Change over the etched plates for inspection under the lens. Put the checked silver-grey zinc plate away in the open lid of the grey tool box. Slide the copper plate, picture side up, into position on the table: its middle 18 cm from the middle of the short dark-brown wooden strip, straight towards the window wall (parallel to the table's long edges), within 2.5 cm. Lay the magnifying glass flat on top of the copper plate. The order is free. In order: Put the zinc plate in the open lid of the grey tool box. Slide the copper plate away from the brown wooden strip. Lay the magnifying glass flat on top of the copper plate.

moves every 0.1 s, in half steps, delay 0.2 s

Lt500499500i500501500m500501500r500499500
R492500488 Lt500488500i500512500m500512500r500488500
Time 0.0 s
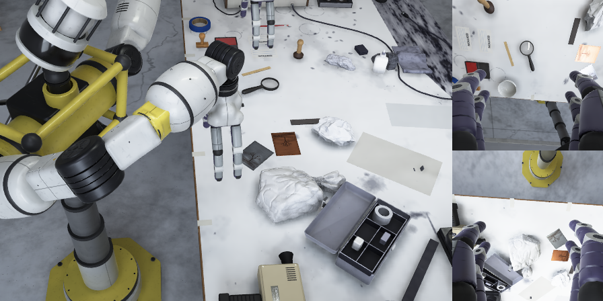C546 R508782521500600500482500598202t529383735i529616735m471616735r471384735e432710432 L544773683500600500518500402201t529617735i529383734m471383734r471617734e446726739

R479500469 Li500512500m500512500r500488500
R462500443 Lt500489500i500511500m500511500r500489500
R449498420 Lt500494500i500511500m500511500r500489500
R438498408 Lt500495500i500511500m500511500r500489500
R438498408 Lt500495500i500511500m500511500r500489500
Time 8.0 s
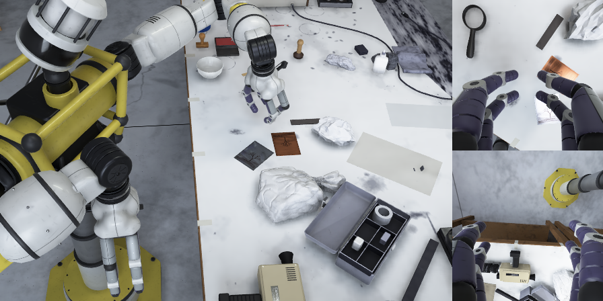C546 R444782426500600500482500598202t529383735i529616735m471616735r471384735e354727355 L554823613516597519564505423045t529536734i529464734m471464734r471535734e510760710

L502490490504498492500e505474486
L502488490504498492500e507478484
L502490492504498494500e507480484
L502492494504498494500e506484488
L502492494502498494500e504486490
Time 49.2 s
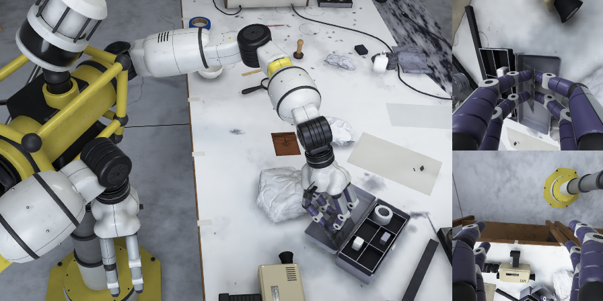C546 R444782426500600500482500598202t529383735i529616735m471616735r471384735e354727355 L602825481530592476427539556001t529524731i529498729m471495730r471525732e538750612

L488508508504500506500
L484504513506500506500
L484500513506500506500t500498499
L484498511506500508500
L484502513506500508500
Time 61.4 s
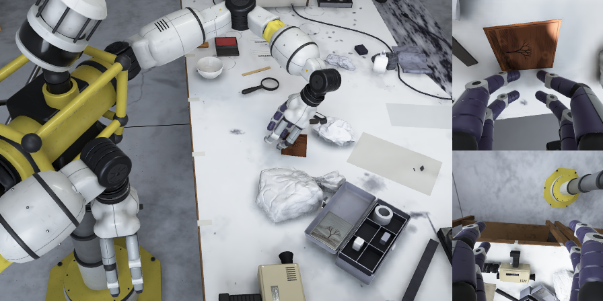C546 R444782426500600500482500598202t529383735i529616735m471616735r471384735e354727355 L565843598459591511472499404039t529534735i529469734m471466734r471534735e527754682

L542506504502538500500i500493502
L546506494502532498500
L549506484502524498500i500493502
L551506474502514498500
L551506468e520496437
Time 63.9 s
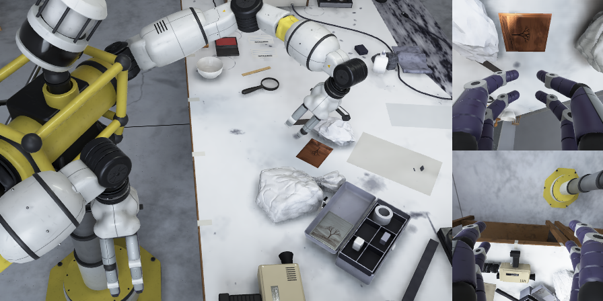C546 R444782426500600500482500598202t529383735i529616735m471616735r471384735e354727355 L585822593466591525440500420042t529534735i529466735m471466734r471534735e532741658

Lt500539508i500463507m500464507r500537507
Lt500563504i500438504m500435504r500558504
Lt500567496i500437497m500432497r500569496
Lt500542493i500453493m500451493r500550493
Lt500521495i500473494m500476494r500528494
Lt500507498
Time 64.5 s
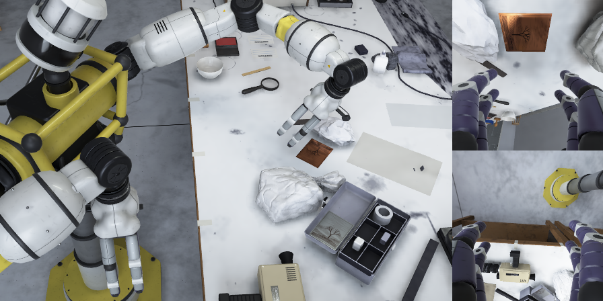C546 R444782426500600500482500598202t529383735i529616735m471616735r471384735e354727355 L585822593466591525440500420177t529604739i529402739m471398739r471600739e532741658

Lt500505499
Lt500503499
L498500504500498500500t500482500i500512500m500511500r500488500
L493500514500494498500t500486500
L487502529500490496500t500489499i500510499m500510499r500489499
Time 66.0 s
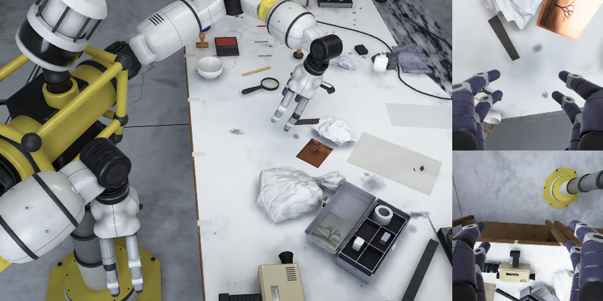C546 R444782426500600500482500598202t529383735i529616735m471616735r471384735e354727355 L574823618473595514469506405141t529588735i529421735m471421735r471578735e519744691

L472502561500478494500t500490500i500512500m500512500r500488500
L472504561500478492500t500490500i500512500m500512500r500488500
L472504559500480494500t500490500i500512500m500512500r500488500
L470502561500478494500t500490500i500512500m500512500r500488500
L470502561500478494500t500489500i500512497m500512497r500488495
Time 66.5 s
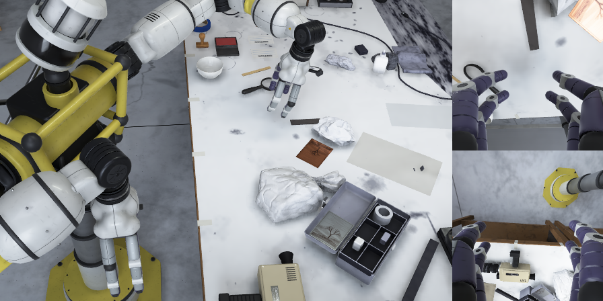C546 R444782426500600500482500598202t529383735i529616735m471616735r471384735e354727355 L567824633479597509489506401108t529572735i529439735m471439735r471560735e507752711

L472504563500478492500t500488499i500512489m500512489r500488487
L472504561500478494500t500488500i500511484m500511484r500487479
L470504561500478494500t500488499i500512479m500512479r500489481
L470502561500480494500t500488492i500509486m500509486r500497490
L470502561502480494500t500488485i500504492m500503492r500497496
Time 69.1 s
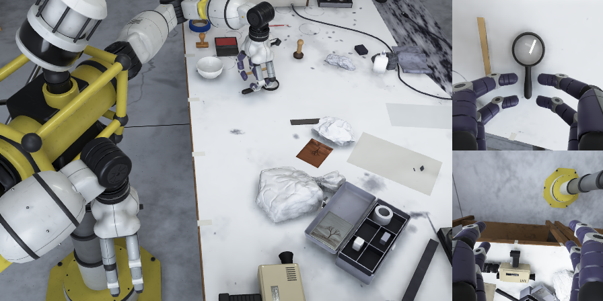C546 R444782426500600500482500598202t529383735i529616735m471616735r471384735e354727355 L546841679500600500546500411041t529533710i529466711m471466711r471534711e456792747

L496540498
L496538498
L498534498
L500528500
L500522502
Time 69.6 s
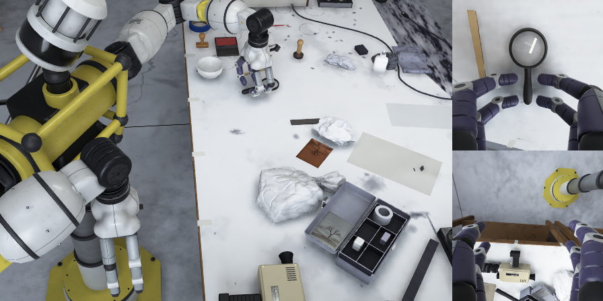C546 R444782426500600500482500598202t529383735i529616735m471616735r471384735e354727355 L545849678499600500546501411041t529533710i529466711m471466711r471534711e455792747

L498516502
L498508500
hold
hold
Lt500495500i500505500m500505500r500495500
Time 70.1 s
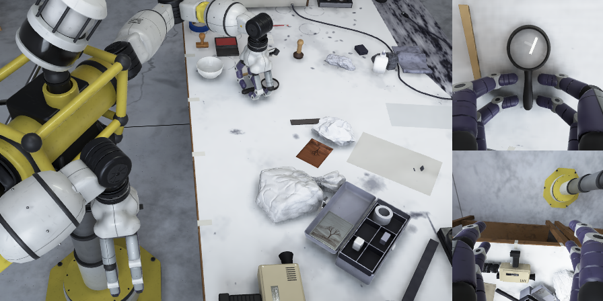C546 R444782426500600500482500598202t529383735i529616735m471616735r471384735e354727355 L545853679500600500546500411041t529533710i529466711m471466711r471534711e453792748

hold
Li500505500m500505500r500495500
Lt500497500i500505500m500505500r500495500
Li500505500m500505500r500495500
Lt500503500i500505500m500505500r500495500
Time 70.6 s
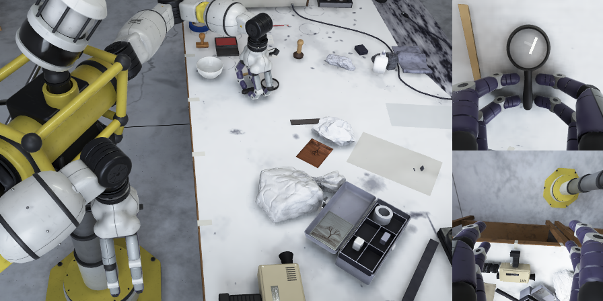C546 R444782426500600500482500598202t529383735i529616735m471616735r471384735e354727355 L545853679500600500546500411031t529528710i529472711m471472711r471528711e453792748

Li500505500m500505500r500495500
Li500505500m500505500r500495500
Li500505500m500500499r500500499
Li500505500m500499499r500501499
Li500505500
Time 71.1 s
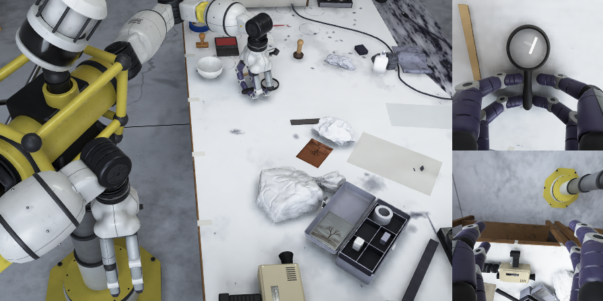C546 R444782426500600500482500598202t529383735i529616735m471616735r471384735e354727355 L545853678500600500546500411026t529531710i529479711m471476711r471524711e453792748

Lt500497500i500501499m500502499r500498499
Lt500494499i500503498m500506498r500494498
Lt500492498i500507496m500510496r500489496
Lt500492496i500510494m500513494r500487494
Lt500494497
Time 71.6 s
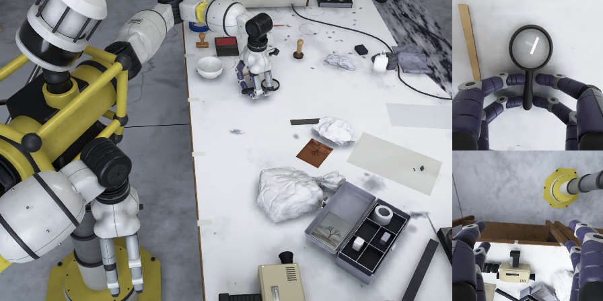C546 R444782426500600500482500598202t529383735i529616735m471616735r471384735e354727355 L545853679500600500546500411018t529527710i529483710m471477710r471524710e453792748

hold
Lt500497499i500505498
Lr500487494
hold
hold
Lt500498499
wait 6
L500490500
L500480500e506504498
L502462494e514502495
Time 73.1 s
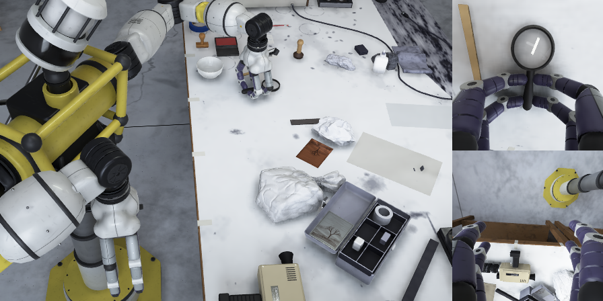C546 R444782426500600500482500598202t529383735i529616735m471616735r471384735e354727355 L545853679500600500546500411010t529523708i529487707m471478710r471523710e453792748

L503450486
L505440474
L506442460
L515456431500498500500
L522476407
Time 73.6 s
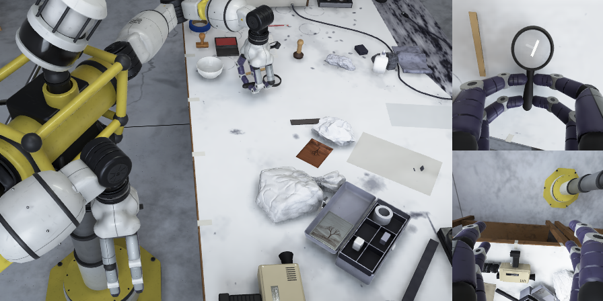C546 R444782426500600500482500598202t529383735i529616735m471616735r471384735e354727355 L546840673500600500546499411010t529523708i529487708m471478710r471523710e459790746

L524490393502498502500
L526494389500498502500
L526494391498496500500
L526496389
L526496389498498498500
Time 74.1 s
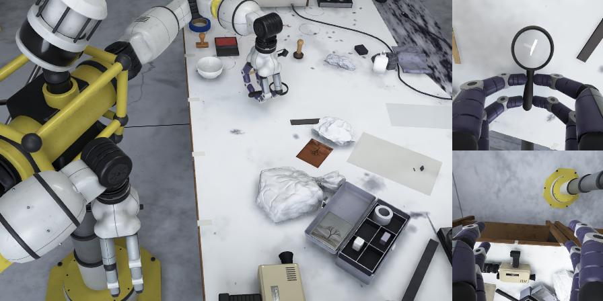C546 R444782426500600500482500598202t529383735i529616735m471616735r471384735e354727355 L552836648499600501549501413010t529523708i529487708m471478710r471523710e480777736

L526496389498498498500e574454443
L526494387496498498500e572452439
L526492387496498498500e568456437
L526494391496498498500e565460431
L526496393e561462429
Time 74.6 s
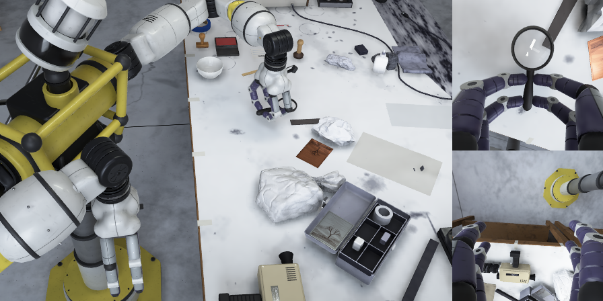C546 R444782426500600500482500598202t529383735i529616735m471616735r471384735e354726355 L559835619499600502551502414010t529523708i529487708m471478710r471523710e501764719

L530498397496498496500e555464430
L534500405496496496500e551472430
L541504416
L547506426
L554510440t500498500
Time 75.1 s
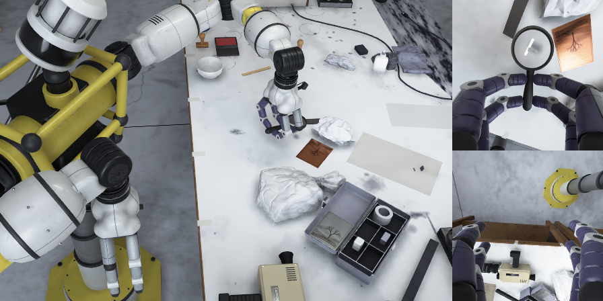C546 R444782426500600500482500598202t529383735i529616735m471616735r471384735e354726355 L567835593499600501554502416010t529523708i529487708m471478710r471523710e517755699

L556512452498498496500
L560514460
L559516464r500487493e520496459
L555514468e518496461
L545512474e513498471
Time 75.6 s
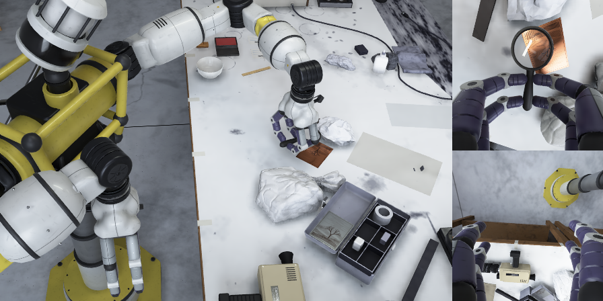C546 R444782426500600500482500598202t529383735i529616735m471616735r471384735e354727355 L581839580498600501554502416010t529522709i529486708m471478709r471523710e526754683

L527504487
Lr500487494
L502498502
hold
Li500506496
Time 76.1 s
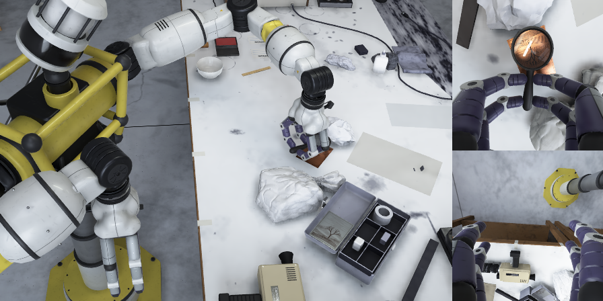C546 R444782426500600500482500598202t529383735i529616735m471616735r471384735e354727355 L587840577499600501554501416010t529522709i529486708m471478709r471523710e528754678

hold
L500502500
L502514500500498500500
L504530502500496500500
L506538502
L506538502500496498500
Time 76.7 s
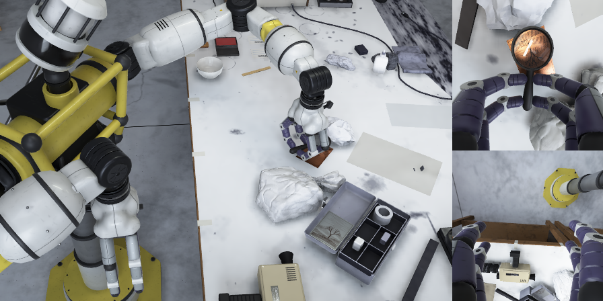C546 R444782426500600500482500598202t529383735i529616735m471616735r471384735e354727355 L587841577500600500555500416010t529522709i529486708m471478709r471523710e528754679

L504530500
L500524500
L500518500
L500518502
L500510500
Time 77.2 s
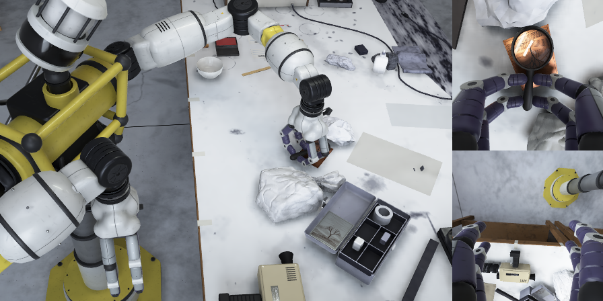C546 R444782426500600500482500598202t529383735i529616735m471616735r471384735e354727355 L588851577500600501557500418010t529522709i529486708m471478709r471523710e529758678

hold
Lt500499500
L500502500498500502500
hold
hold
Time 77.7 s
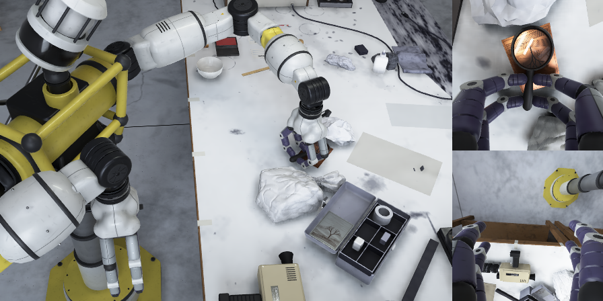C546 R444782426500600500482500598202t529383735i529616735m471616735r471384735e354727355 L588852577501600501557500418010t529522708i529486708m471478710r471523710e529759679

Li500504498m500509496r500490495
Lt500499500i500502500m500503499r500496499
Lt500501500i500499500m500499500r500501500
Lt500504500i500497500m500497500r500503500
Lt500506500i500495499m500495499r500505499
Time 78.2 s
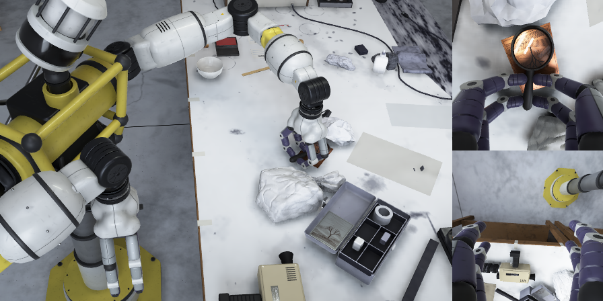C546 R444782426500600500482500598202t529383735i529616735m471616735r471384735e354727355 L588852577501600500557500418010t529523708i529486708m471477710r471524711e529759679

Lt500511501i500481501m500490499r500510499
Lt500507502i500484502m500492500r500507500
hold
Li500496502
Li500498501
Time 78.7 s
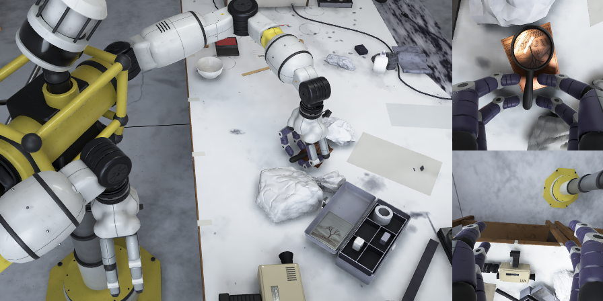C546 R444782426500600500482500598202t529383735i529616735m471616735r471384735e354727355 L588852577500600500557500418038t529533710i529469709m471468710r471533710e529759679

Lm500500501
hold
L500498500
L500484500
L500464500
L500440500e496472498
L498426500e496468496
L500424500e496466494
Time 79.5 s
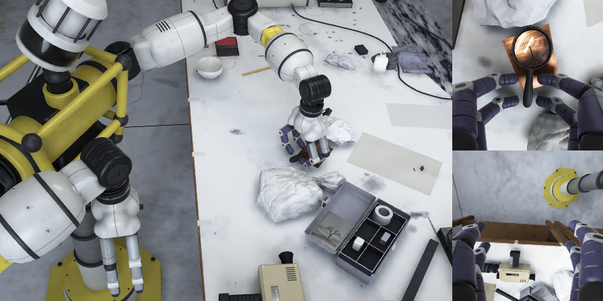C546 R444782426500600500482500598202t529383735i529616735m471616735r471384735e354727355 L588848577500600500557500418040t529533710i529467710m471467711r471533710e529756679

L500442500e498478494
L502468500
hold
hold
L500500500
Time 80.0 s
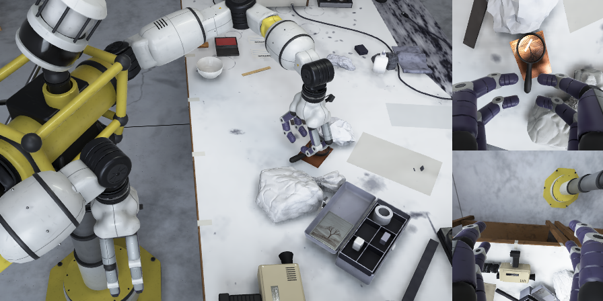C546 R444782426500600500482500598202t529383735i529616735m471616735r471384735e354727355 L588834577500600499557499418040t529533710i529467710m471467711r471533710e528752679

hold
hold
L500476500t500504502i500494504m500494504r500506504
L494448500t500508514i500484523m500484523r500516523
L472422501t500526524i500478521m500478521r500522521
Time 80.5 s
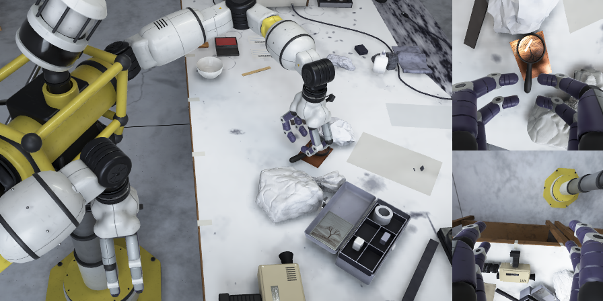C546 R444782426500600500482500598202t529383735i529616735m471616735r471384735e354727355 L588834577500600500557500418040t529533710i529467710m471467711r471533710e528752679

L444418506t500524520i500482514m500482514r500518514
L422424511i500486505m500485505r500514505e475470533
L408434514t500507502r500509503
L402438512t500505500i500494502m500494502
L406442512t500502500
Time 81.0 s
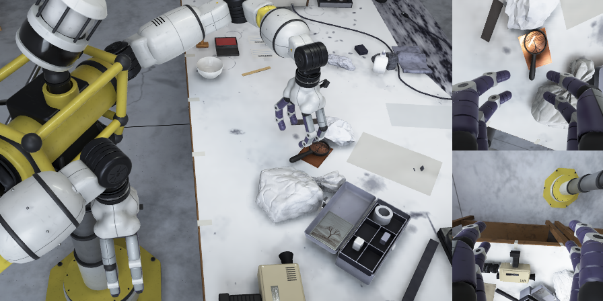C546 R444782426500600500482500598202t529383735i529616735m471616735r471384735e354727355 L576815579502600499557498418093t529560735i529441733m471441734r471559733e523745686

L424454511
L442468508
L470484503e496488500
hold
hold
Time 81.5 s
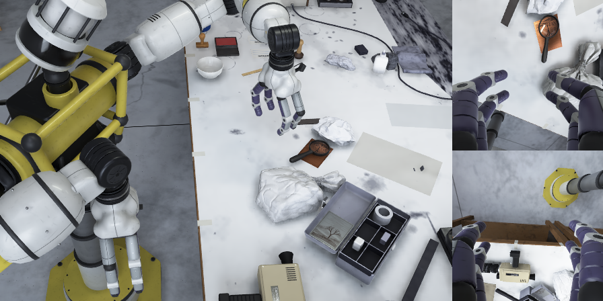C546 R444782426500600500482500598202t529383735i529616735m471616735r471384735e354727355 L557803581503600499557498418099t529563735i529438734m471438735r471563734e518743691

hold
hold
L498500500
hold
L500500500
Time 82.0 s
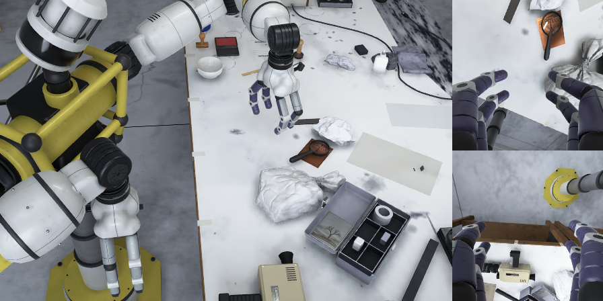C546 R444782426500600500482500598202t529383735i529616735m471616735r471384735e354727355 L556802581500600500557500418099t529563735i529438734m471438735r471563734e518741691

hold
hold
hold
hold
hold
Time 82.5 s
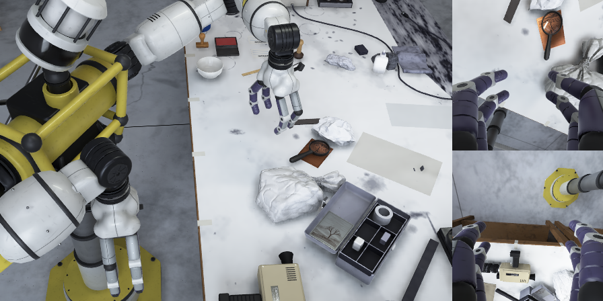C546 R444782426500600500482500598202t529383735i529616735m471616735r471384735e354727355 L556802581500600500557500418099t529563735i529438734m471438735r471563734e519741691

hold
hold
hold
hold
hold
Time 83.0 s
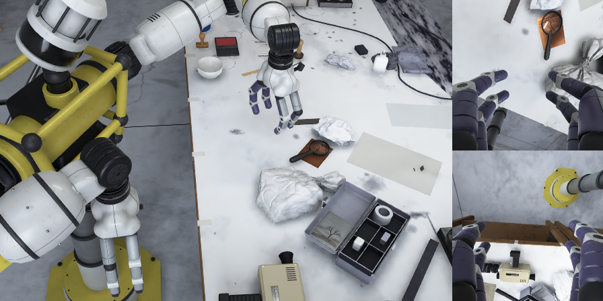C546 R444782426500600500482500598202t529383735i529616735m471616735r471384735e354727355 L556802581500600500557500418099t529563735i529438734m471438735r471563734e519741691

done
